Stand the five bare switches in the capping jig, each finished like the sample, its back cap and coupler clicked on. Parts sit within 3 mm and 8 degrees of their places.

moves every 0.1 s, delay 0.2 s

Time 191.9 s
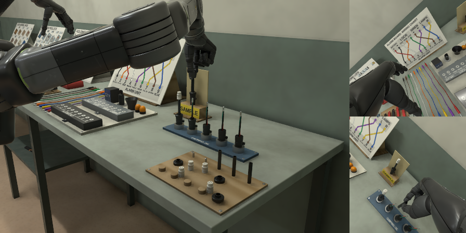C519 R514545494492600504551501586000t515536624i516555626m507544567r490541559l479541554e487508394 L382519584499600500426499432096t515512623i521394624m504394625r487393622l472396602e305522570

R500507499
R500502499
hold
hold
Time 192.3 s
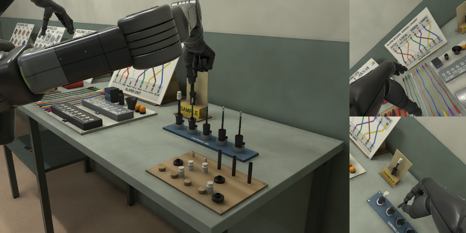C519 R514549497492600504551500586000t515536624i516555626m507544567r490541559l479541554e488509397 L382519584499600500426499432096t515512623i521394624m504394625r487393622l472396602e305522570

R500500498502500499500e499498497
R500501498503500498500
R500501498
hold
hold
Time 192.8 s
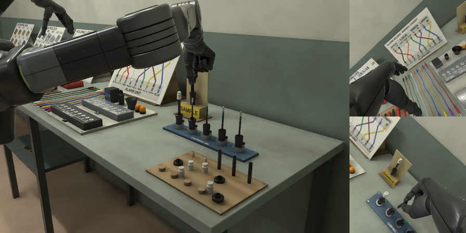C519 R514549497494600506551498586000t515536624i516555626m507544567r490541559l479541554e488509396 L382519584499600500426500432096t515512623i521394624m504394625r487393622l472396602e305522569

hold
hold
R500499498
R500499497
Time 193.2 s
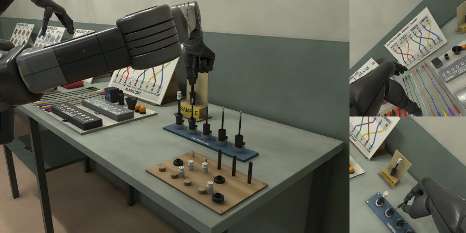C519 R514550497494600507551497586000t515536624i516555626m507544567r490541559l479541554e488509396 L382519584499600500426499432096t515512623i521394624m504394625r487393622l472396602e305522569

R500501498
R500502498
R500503499
R500503499
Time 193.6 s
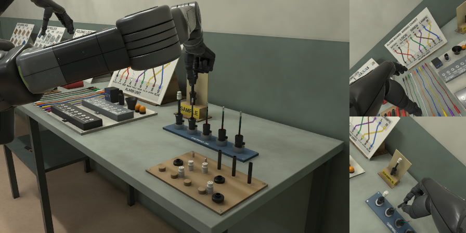C519 R514551496494600507551497586000t515536624i516555626m507544567r490541559l479541554e488509395 L382519584499600500426499432096t515512623i521394624m504394625r487393622l472396602e305522569

R500503499
R500503499
R499503499
R499502499
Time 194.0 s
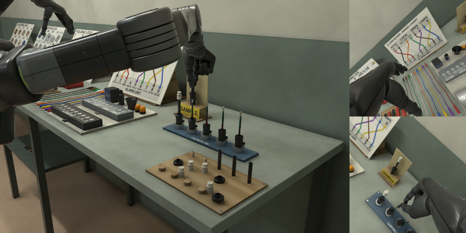C519 R514552496494600507551497586000t515536624i516555626m507544567r490541559l479541554e488510395 L382519584499600500426499432096t515512623i521394624m504394625r487393622l472396602e305522569

R499501499
Rt502506498m500500499r500501499l500500499
R500500499
hold
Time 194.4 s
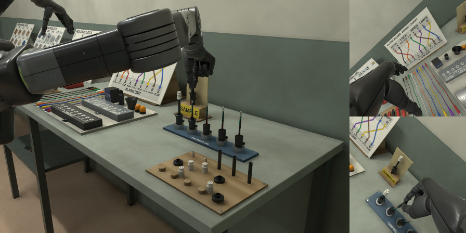C519 R514553496494600507551497586000t515536624i516555626m507544567r490541559l479541554e488510395 L382519584499600500426499432096t515512623i521394624m504394625r487393622l472396602e305522569

hold
hold
R499503499
R499508499
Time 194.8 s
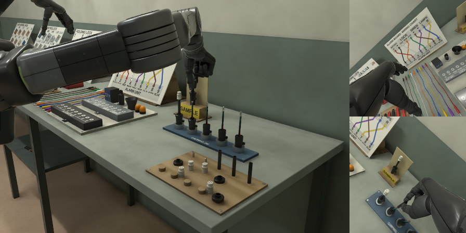C519 R514554496494600507551497586000t516536624i516555626m507544566r490542559l479541553e488510395 L382519584499600500426499432096t515512623i521394624m504394625r487393622l472396602e305522569

R499511499
R499511499
R499511499
R499512499
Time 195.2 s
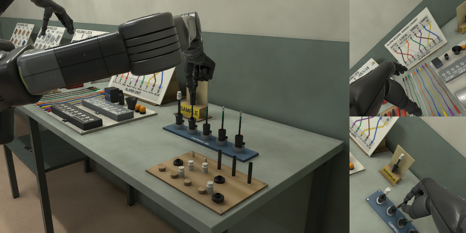C519 R514557496494600507551497586000t516536624i516555626m507544566r490542559l479541553e489512395 L382519584499600500426499432096t515512623i521394624m504394625r487393622l472396602e305522569

R500511499
R501511499
R500511499
R499511499
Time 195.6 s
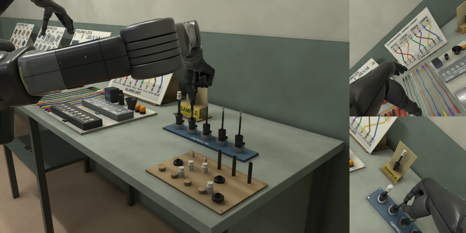C519 R514562496494600507551497586000t516536624i516555626m507544566r490542559l479541553e489514395 L382519584499600500426499432096t515512623i521394624m504394625r487393622l472396602e305522569

R499507499
R499504499
R499502499
R500502499e500498501
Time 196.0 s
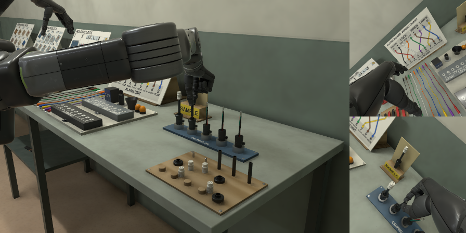C519 R514566496494600507551497586000t516536624i516554626m507544566r490542559l479541553e490515395 L382519584499600500426499432096t515512623i521394624m504394625r487393622l472396602e305522569

R500503499
R500502500
R499503499
R499502499
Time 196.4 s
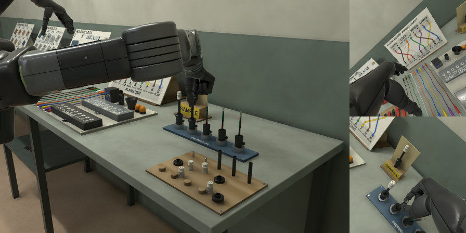C519 R514568496494600507551497586000t516536624i516554626m507544566r490542559l479541553e489515395 L382519584499600500426500432096t515512623i521394624m504394625r487393622l472396602e304521569

R499501499
R499500499
Rt500506499
hold
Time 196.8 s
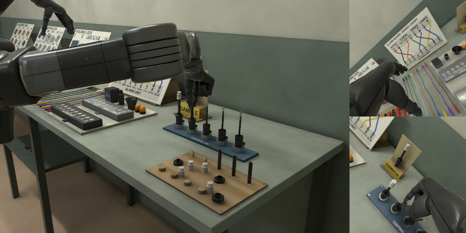C519 R514569496494600507551497586000t516536624i516554626m507544566r490542559l479541553e490516395 L382519584499600500426499432096t515512623i521394624m504394625r487393622l472396602e304522569

hold
Rt500503499i500496499
Rt500500499i500501500
Rt500499500
